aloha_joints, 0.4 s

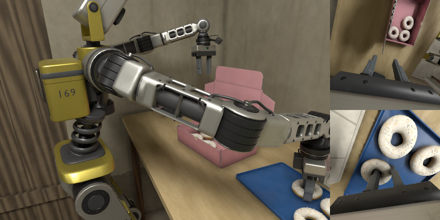R joints 58 58 -67 64 -103 78 -122, 480 -468 23, 0 0 -100, -81 -58 0, 31. L joints 98 17 -80 52 97 -103 -51, 564 120 286, -6 -14 -99, -100 -3 7, 44. Torso joints 427. Base. Camera -119 -773 477, 43 84 -32, 88 -47 -5
[1.702, 0.305, -1.394, 0.910, 1.691, -1.789, -0.885, 0.40, 1.006, 1.020, -1.175, 1.121, -1.792, 1.362, -2.124, 0.28, 0.427, 0.000, 0.000, 0.000]

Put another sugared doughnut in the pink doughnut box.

[1.702, 0.305, -1.394, 0.910, 1.691, -1.789, -0.885, 0.40, 1.006, 1.020, -1.175, 1.120, -1.792, 1.362, -2.125, 0.24, 0.427, 0.000, 0.000, 0.000]
